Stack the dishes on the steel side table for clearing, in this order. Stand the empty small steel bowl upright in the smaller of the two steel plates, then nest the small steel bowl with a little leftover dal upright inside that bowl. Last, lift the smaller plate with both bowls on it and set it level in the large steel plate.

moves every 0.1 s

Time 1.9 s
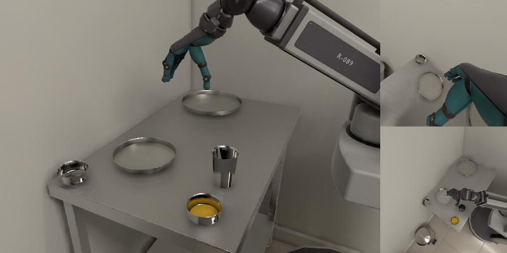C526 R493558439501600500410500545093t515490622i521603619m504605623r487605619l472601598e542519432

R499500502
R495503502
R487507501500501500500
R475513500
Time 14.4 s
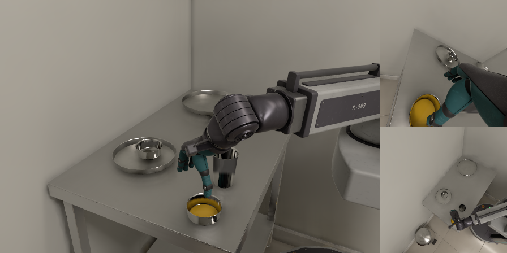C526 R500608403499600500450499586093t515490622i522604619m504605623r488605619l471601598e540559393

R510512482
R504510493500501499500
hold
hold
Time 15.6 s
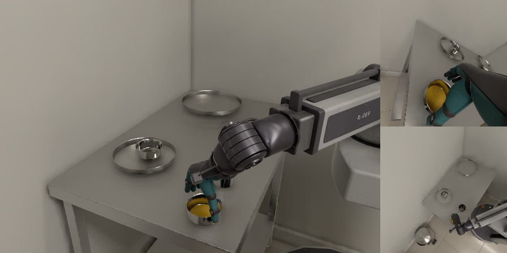C526 R503619398500600500452500588093t515490622i522604619m504605623r488605619l471601598e541567389

R499511501
R500505501
R500501501
hold
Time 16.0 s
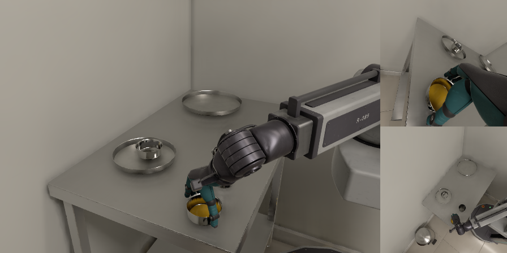C526 R503622398500600500452500588093t515490622i522604619m504605623r488605619l471601598e541570389

hold
Rt500503500i500497501m500496500r500496500l501498501
Rt500507500i499494502m500493500r500493500l501495503
Rt500510500i499491503m500490500r500490500l501493504
Rt500510500i500490503m500489500r500490500l500493504
Rt500510499i500490502m500489499r500489500l500492503
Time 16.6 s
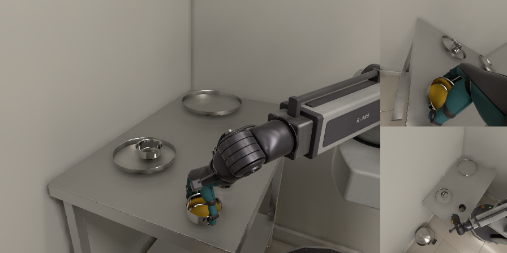C526 R503622398500600500452500588081t515499622i521595621m504595623r488595620l472595602e541570389

Rt500503500i500501500m500489500r500489500l500492503
Rt500504500i500498500m500501500r500497500l500497501
Rt501518500i500491501m500498500
Rt501532498i499484502m500495500r500499500
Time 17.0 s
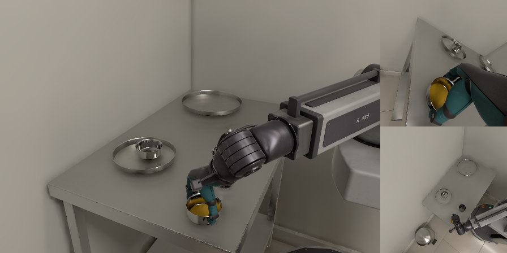C526 R503622398500600500452500588077t515501622i521593622m504592623r488589620l472589604e541570389

Rt501535496i499483502m500491500r500495500
Rt502537494i499478502m500486499l500499500
Rl500496501
Rt501537494r501495500
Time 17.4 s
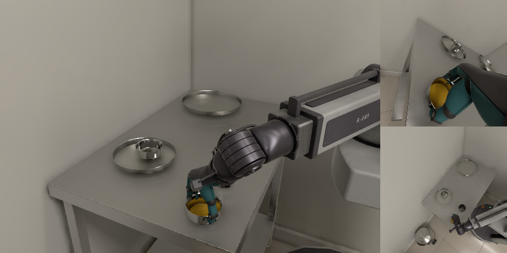C526 R503622398500600500452500588074t515502622i522592622m503590623r487588620l472588604e541569389

Ri499480501m501488499r501495500
hold
R500497501
R500491501500499500500
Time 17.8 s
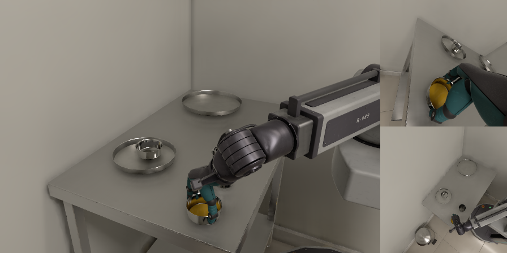C526 R503621398500600500452500588074t515502623i522591622m504590623r487587620l472585605e541569389

R498481502500496500500
R496470504500491500500
R491467510500488500500
R483471517500487500500
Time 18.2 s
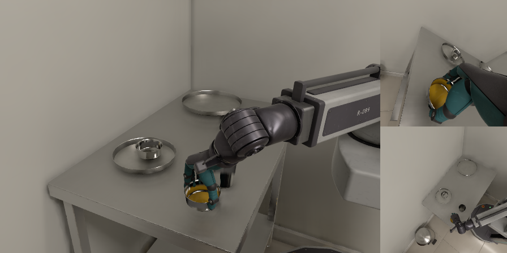C526 R501611399500600500443500582074t515502623i522591622m504590623r487587620l472585605e542561392

R474480524500486500500
R466489530500485500500
R462496535500484501500
R460499536500483501500
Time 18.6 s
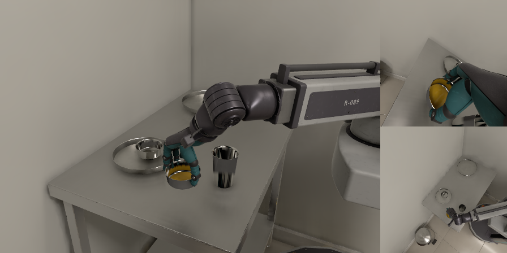C526 R489605411501600500426501568074t515502623i522591622m504590623r487587620l472585605e534556404

R461499536500483501500
R461499537500483501500
R464500539500483501500
R468500543500483501500
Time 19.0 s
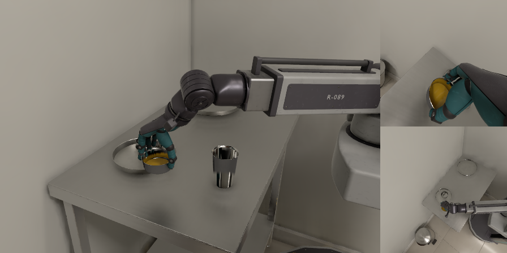C526 R473605426501600500412501547074t515502623i522591622m504590623r487587620l472585605e523556421

R475500547500483501500
R484500551500484501500
R491500553500484501500
R495500553500483501500
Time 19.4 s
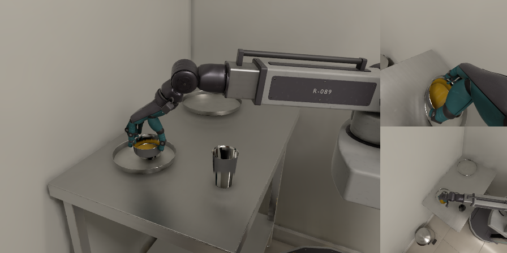C526 R465605446501600500403501525074t515502623i522591622m504590623r487587620l472585605e518556443

R496501551500484501500t500538493i498481501m501489499r501495500
R497504546500486501500
R498507534501490501500
R499509521501495500500
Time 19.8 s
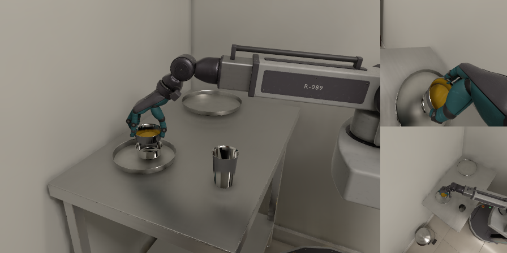C526 R464607464500600500400500504074t514502623i522591622m504590623r487587620l472585605e517557462

R499508510500498500500
hold
hold
hold
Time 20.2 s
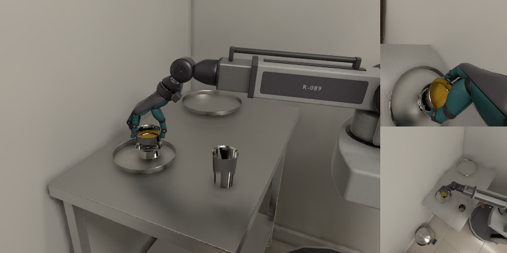C526 R464609466500600500400500503074t514502623i522591622m504590623r487587620l472585605e516559464

R500501501
R500503501
R500505500
R501506500
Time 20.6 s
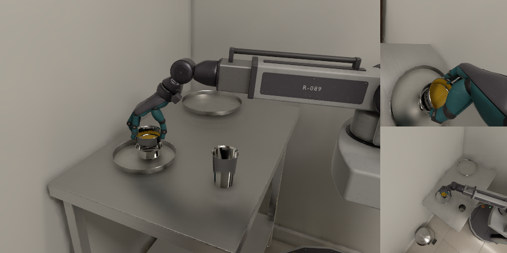C526 R464610466500600500400500503074t514502623i522591622m504590623r487587620l472585605e516560464

R501506500
R500506501
R499506501
R500505501
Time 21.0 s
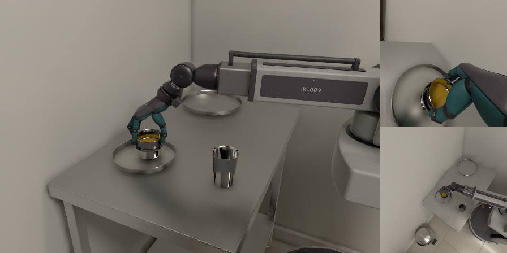C526 R464613466500600500400500503074t514502623i522591622m504590623r487587620l472585605e516562464

R500504501
R500504501
R500504501
R500503501
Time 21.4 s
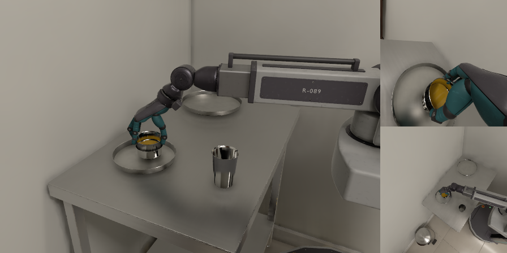C526 R464614466500600500400500503074t514502623i522591622m504590623r487587619l472585605e517564464

R500500501
Rt501538493i497481501m502488499
hold
hold
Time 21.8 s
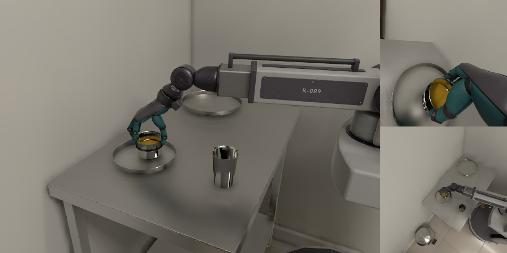C526 R464614466500600500400500503074t515502623i521591622m504590623r487587620l472585605e517564464

hold
hold
hold
R500499502
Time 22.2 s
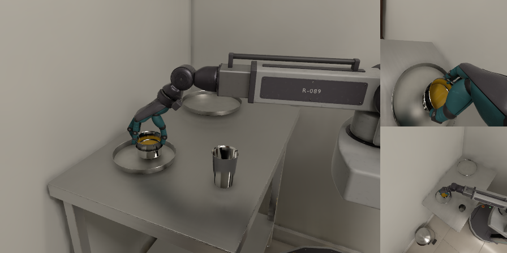C526 R464614466500600500400500503074t515502623i521591622m504590623r487587620l472585605e516564464

R499498502
R499498502500495500500
R500499501500488500500
R501500501500483500500
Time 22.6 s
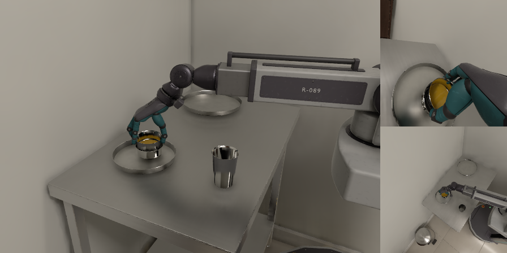C526 R464614466500600500400500492074t515502623i521591622m504590623r487587620l472585605e516563466

R501500501500482500500
R501501502500487500500
R500502502
R500503501
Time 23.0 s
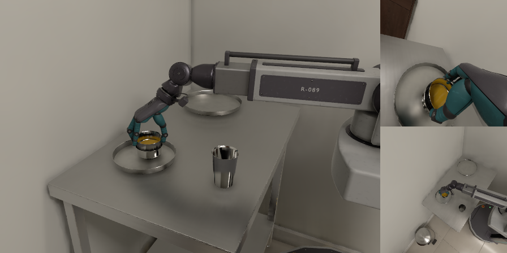C526 R464615466500600500403500477074t515502623i521591622m504590623r487587620l472585605e515564470

R500503500
R500504501
R500503501
R500500501
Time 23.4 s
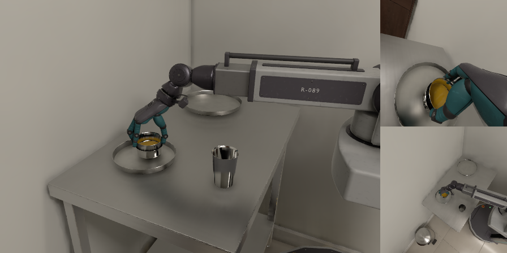C526 R465615466500600500403500477074t514502623i521591622m504590623r487587620l472585605e515565470

hold
hold
hold
hold
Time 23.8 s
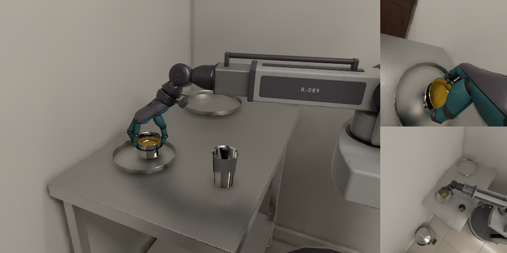C526 R464615466500600500403500477074t515502623i521591622m504590623r487587620l472585605e515564470

hold
Rt501533495i498485501m500490499l501498501
Rt500514500i499494501m500496500r501498500l500500501
Rt500499500i500501500m500501500r500501500
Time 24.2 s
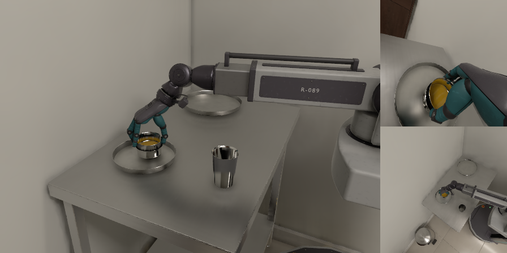C526 R465615466500600500403500477075t515501623i521592622m504591623r487587619l472585606e515564470

Rl500502499
Rr500501500l500501499
Rt500500499i500501500m500501500r500501500
Rt500499500i500502500m500502500r500503500l500502499
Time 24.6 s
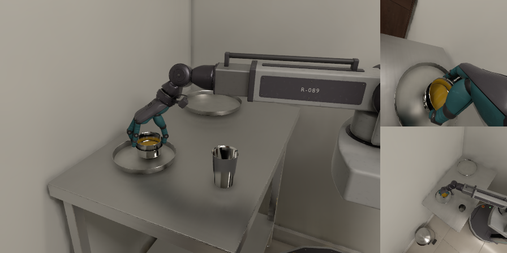C526 R464615466500600500403500477079t515499622i521594622m504592623r487589619l472586605e515564470

Rt500494500i500505499m500507500r500508500l499507498
Rt500492500i500509498m500509500r500510500l500511496
Rt500492499i500509497m500511500r500513500l500512495
Ri500506498r500510500
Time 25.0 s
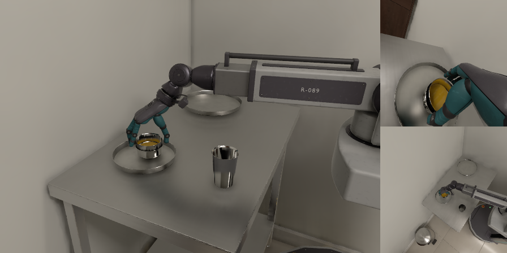C526 R464615466500600500403500477093t514491622i521603619m504603623r487602620l472598600e515565470

Rl500505497
hold
Ri500499500
hold
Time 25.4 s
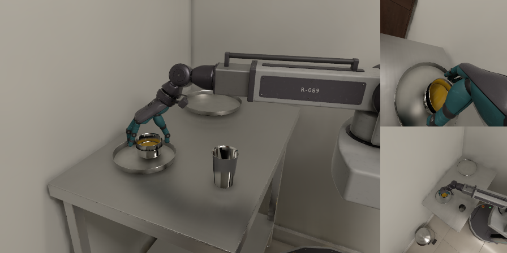C526 R464615466500600500403500477093t514490622i521604619m504605623r487606620l472601599e515565470

hold
R500493501t501504501i500498501m500497500r500497500l500498501
R500486501500499500500t501508501i500495502m500494500r500494500l500496502
R500480502499497501500t500511500i500492502m500491499r500491500l500494503
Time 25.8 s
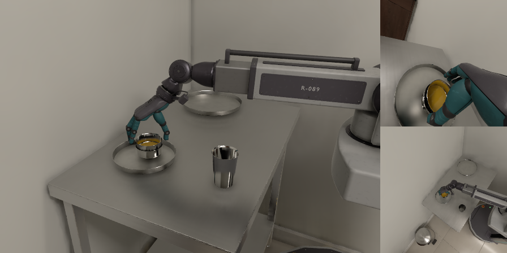C526 R465613466500600500403500476093t515493622i521601620m504602623r487603620l472599600e515562470

R501478503498495504500t500511500i500491503m500490500r500490499l500494503
R504478505498493506500t500510500i500491502m500489500r500490500
R507481508498490508500t500510500i500493502m500489500r500490500l501495502
R511486512497489510500t500510500i500492501m500488500r500489500l501493503
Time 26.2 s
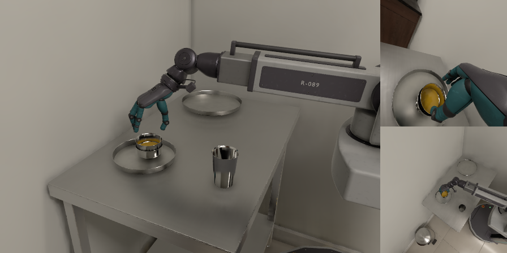C526 R466603468490599497407490465066t515508622i521590623m504587623r487588620l472592603e518557474

R514492515496488510500t500508500i500491501m500489500r500489500l500493503
R515496517496488509500t500506500i500490500m500489500r500489500l500493502
R515499518497488509500t500505500i500489500m500489500r500490500l500492502
R515501518497489509500t500505500i500492500m500489500r500489500l500491502
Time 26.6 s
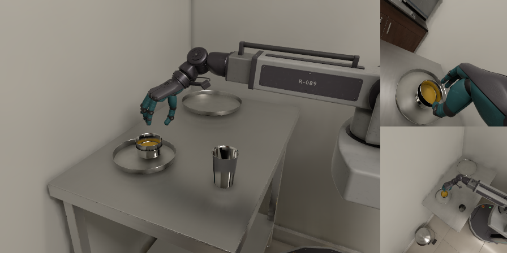C526 R472601474477597490417475450045t515516622i521577623m504574623r487575620l472582606e526559485

R515501517497489509500t500506500i500492500r500489500
R515502517497489509500t500507500i500493500m500495500r500494500l500493501
R515504517497488509500t500507500i500492500m500496500r500496500l500492501
R513508516497488509500t500508500i500494500l500491501
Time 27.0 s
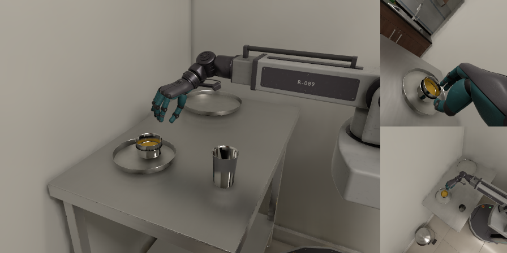C526 R478602480466592481431462439029t515523622i521568623m504566623r487566620l472573608e533564496

R511513514497488509500t500505500
R508518511497489509500t500506500
R505521507497489509500t500504498i500497499m500499499
R502522504497488508500t500503500i500499500m500500499l500501500
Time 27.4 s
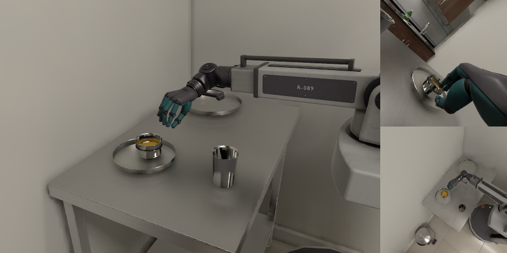C526 R481609483458586471448450430020t516530622i521564623m504565623r487566620l472568608e534575505

R500522503497489508500m499500500
R500519502498492505500m500501500
R500514501499496502500l500501500
R500507500
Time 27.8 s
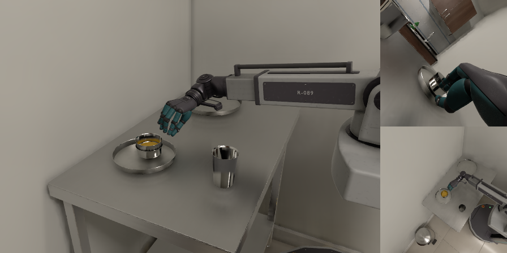C526 R481616484455582464458446427020t516530622i521565623m504565622r487566620l472569608e532584510

hold
R500500500500500500500
hold
R499501501
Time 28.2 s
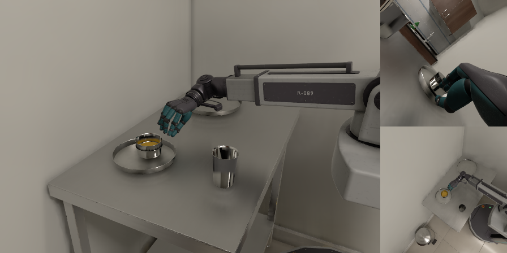C526 R481616483455582464458446427020t516530622i521565623m504566622r487566620l472569608e532585510

R499502500
R499504499
R498505499
R498506499
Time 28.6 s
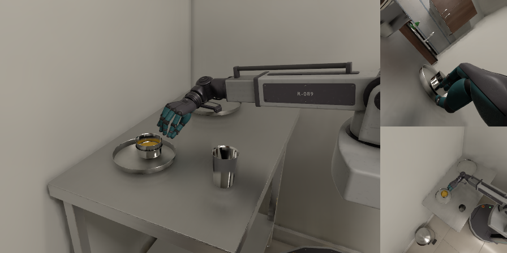C526 R481618483455582464458446427020t516530622i521565623m504566622r487566620l472569608e531586509

R498506499
R499506498
R498505498
R498505499
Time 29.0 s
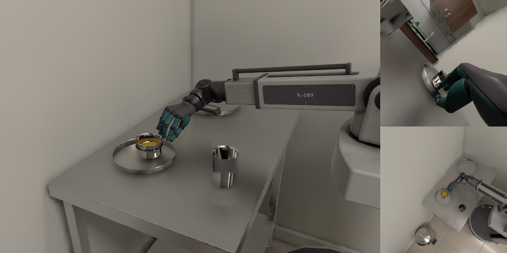C526 R480620482455582464458446427020t516530622i521565623m504566622r487566620l472569608e531588508

R497505499
R497505499
R497504499
R498504499
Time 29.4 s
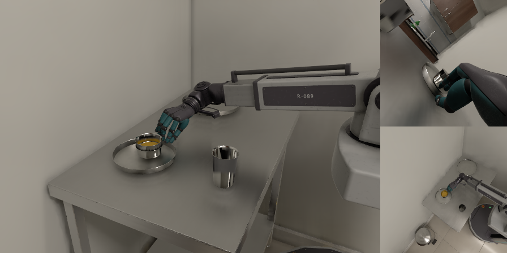C526 R479622481455582464458446427020t516530622i521565623m504566622r487566620l472569608e530589508

R499505500
R500505501
R500504501
R500504501
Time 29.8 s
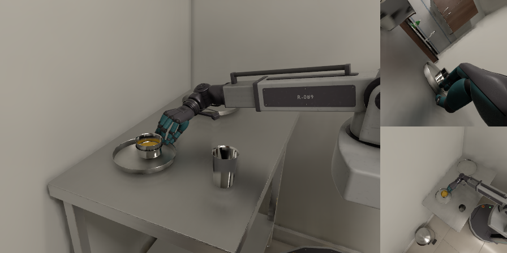C526 R479624481455582464458446427019t515531622i521565623m504566622r487566620l472569608e530591508

R500500501t500498500
R499499500t500497500
R499499500t500497500
hold
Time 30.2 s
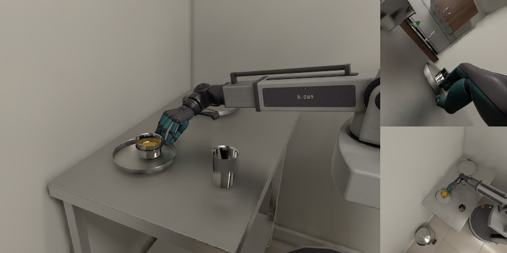C526 R479624481455582465458446427020t515530622i521565623m504566622r487566620l472569608e530591508

hold
hold
R500502501t500500501i500497499r500498500l501505500
R500504501t500504500i500494499m500497500r500494500l501501500
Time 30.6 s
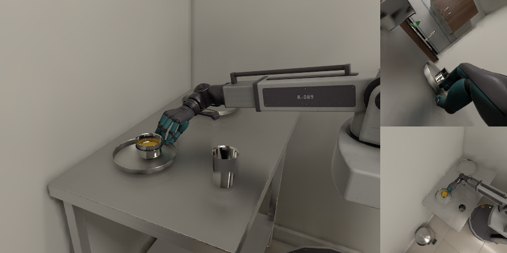C526 R479624481455582465458446427018t515532622i521563623m504565622r487565620l472572608e530591508

R499505500t500504500m500496500
R499505500t500503501i500498500r500494500
Rt500502501i500503501m500496501r500494500
Rm500496500r500494500
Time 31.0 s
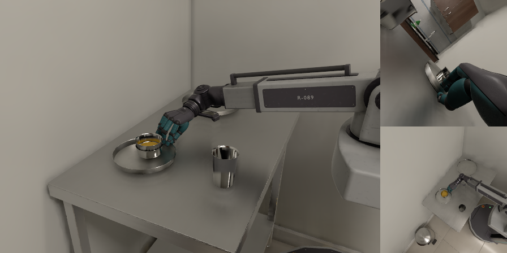C526 R479625481455582465458446427008t514539621i521562623m504561623r487557620l473570608e530592508

R499502501t501501501m500496500r500494500l500504500
Rt501502501m500495500r501499499l500505500
Rm500495500
Rt500497501m500495500
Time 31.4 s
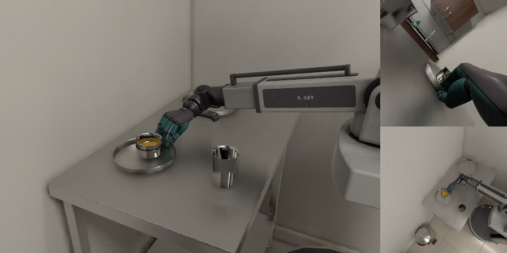C526 R479625481455582464458446427004t515542622i521564623m504557624r488557620l472575608e530592508

Rt501506497i500494499m500498498r500497499
Rt503522488i499485496m500493496r500495498l500499500
Rt507536476i499476492m501489493r500494498l500498500
Rt507537473i499477491m501487493r501493497l500497500
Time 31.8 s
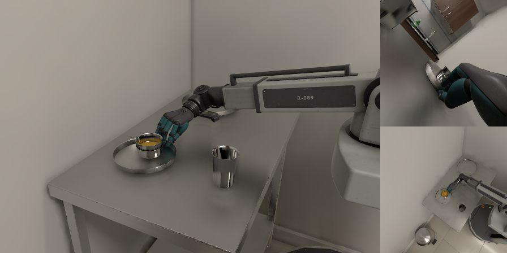C526 R479626481455582465458446427000t517544620i525558622m504555622r487555619l472573608e529592508

R500500500t506537474i497477491m501486493l500496500
Rm500486493r501493497l500496500
Rm501485493l500496500
Rr501495498l500496500
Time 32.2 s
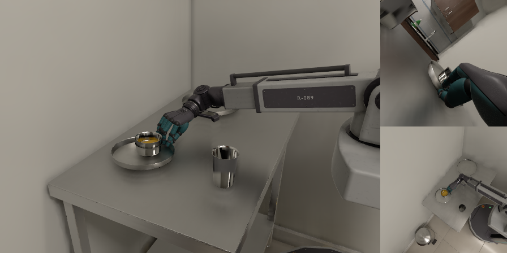C526 R479626481455582465458446427000t517545620i520558622m501554622r488553618l472569608e529592508

hold
Ri500477491r500498499l501497500
R500499501498500501500
R500498501497500502500
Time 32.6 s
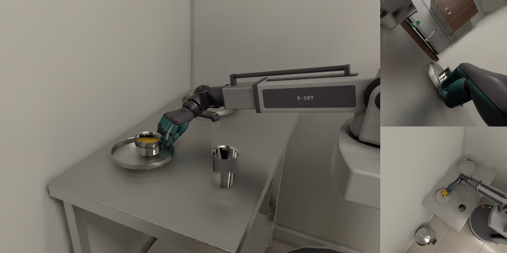C526 R479626481455582464458445428000t517545620i520558622m501554622r487553618l473565608e530592508

R500496501498500503500t503536474m504486492l500498500
R501492501498500503500
R501488501
R500485501
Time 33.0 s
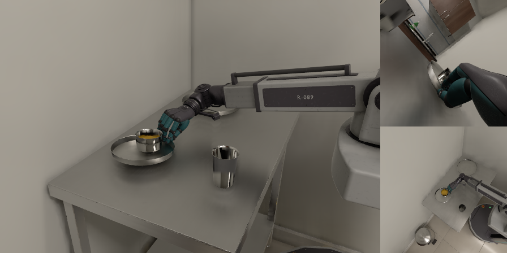C526 R479622481453580463460443428000t518545620i520558622m503554622r487553618l473564608e530591508

R500484501499500501500t501535475r501499500l500498500
R500485501
R500487501
R500490501
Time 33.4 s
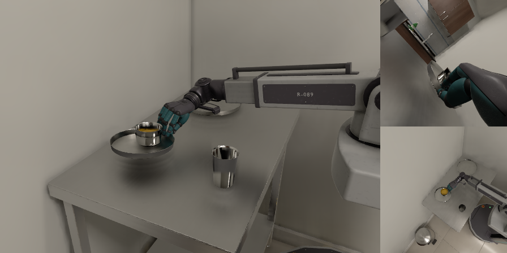C526 R479616481453580462460443429000t518545620i520558622m503554622r488553619l473562608e531587508

Rt500535475r500498499l500498500
R500498501
hold
hold
